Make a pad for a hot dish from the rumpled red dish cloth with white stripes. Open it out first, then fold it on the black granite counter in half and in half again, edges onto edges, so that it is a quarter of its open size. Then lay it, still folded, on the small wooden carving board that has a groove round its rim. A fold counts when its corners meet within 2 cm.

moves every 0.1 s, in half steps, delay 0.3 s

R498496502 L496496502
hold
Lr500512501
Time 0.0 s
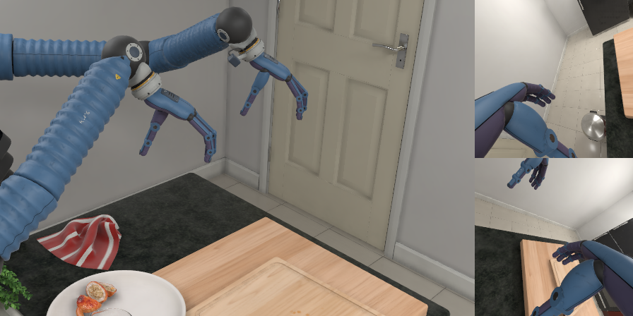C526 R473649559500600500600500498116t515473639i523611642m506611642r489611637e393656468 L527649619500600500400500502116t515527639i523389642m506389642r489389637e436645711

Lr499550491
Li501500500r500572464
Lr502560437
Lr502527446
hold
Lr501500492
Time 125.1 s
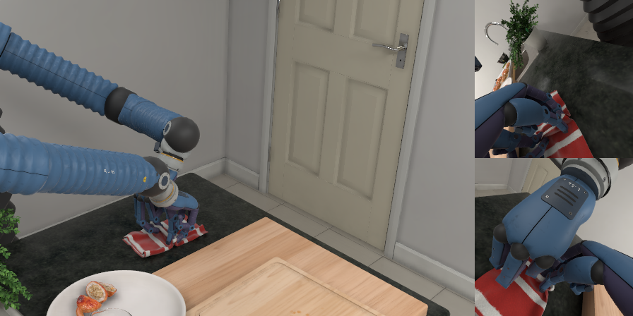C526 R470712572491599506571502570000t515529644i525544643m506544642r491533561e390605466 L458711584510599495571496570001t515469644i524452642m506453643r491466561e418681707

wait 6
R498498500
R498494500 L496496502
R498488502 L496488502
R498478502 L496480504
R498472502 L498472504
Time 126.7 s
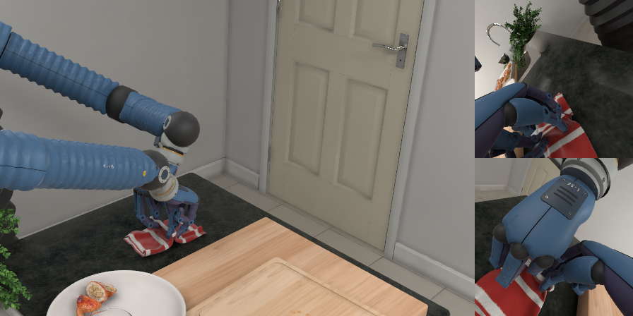C526 R470707572491599506571502570000t515529644i525544643m506545642r491535558e389603465 L458707584510599495571497570001t515469644i524452642m506453643r491464557e419680707

Rt501515499
hold
R496494500
R494488498498498500500 L494488500
R492480495 L492478497500498500500
R487464489 L485464491
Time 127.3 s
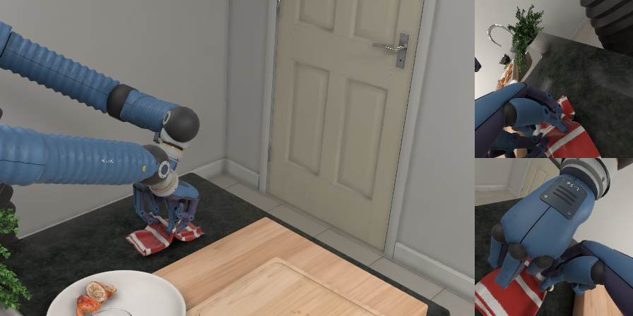C526 R470705572491599506571502570000t515530644i525544643m506545642r491535558e388602465 L458705584510599495571497570001t515468644i524452642m506453643r491464557e419679707

R481450483500498500500 L479452486500498500500e511482487
R474438478500496500500 L470438480498496500500e515476483
R468430474500496500500i496491496 L466428474
R470432476500496500500e458484471 L468432476500498500500
R474442478 L470442480500498500500
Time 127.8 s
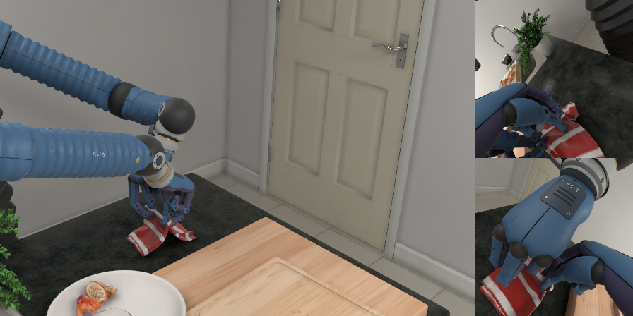C526 R467697569491599506570502571000t515530644i525544643m506545642r491535558e384600462 L455697581510599495570497571001t515468644i524452642m506453643r491464557e421676705

R481458483498498500500 L479458486
R487472491498498500500 L483472491500498502500
R492484497 L490484497
hold
hold
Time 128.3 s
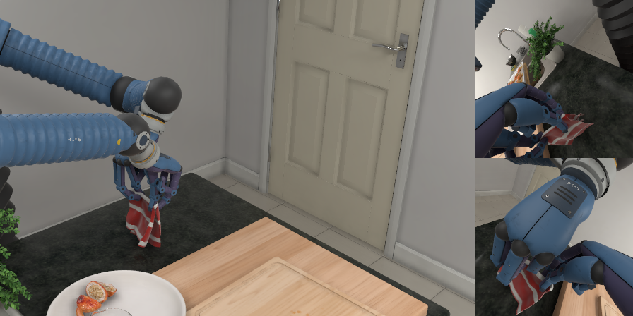C526 R460683563491599505568502573000t515530644i525545644m506545642r491535558e373595454 L448683575510599495568497573001t515468644i524452642m506453643r491464557e424670701

hold
hold
hold
hold
R500496502
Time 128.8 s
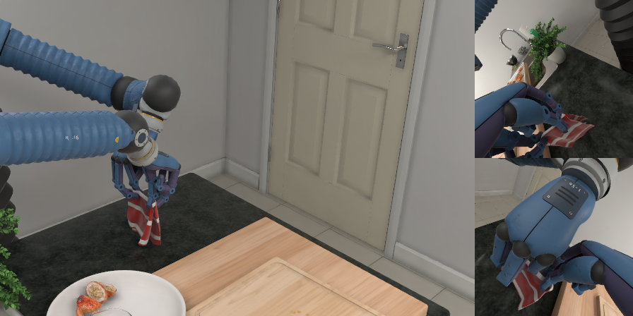C526 R460682563491599505568503573000t515530644i525545644m506545642r491535558e372595454 L448682575509599495568497573001t515468644i524452642m506453643r491464557e424670700

hold
hold
hold
hold
hold
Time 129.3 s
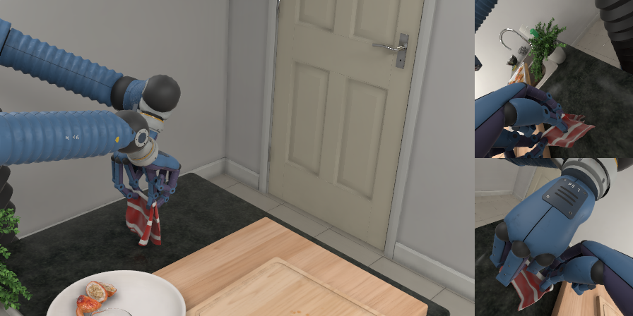C526 R460682563491599505568503573000t515530644i525545644m506545642r491535558e372595454 L448682575509599495568497573001t515468644i524452642m506453643r491464557e424670700

hold
hold
hold
hold
hold
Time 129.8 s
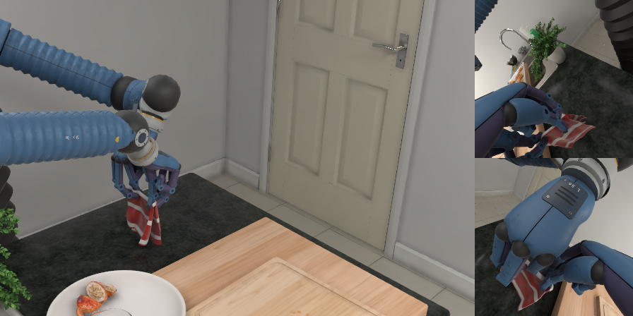C526 R460682563491599505568503573000t515530644i525545644m506545642r491535558e372595454 L448682575509599495568497573001t515468644i524452642m506453643r491464557e424670700

hold
hold
R504504506 L503504508
R513514513 L509512515
R526524526500500502500 L522522528
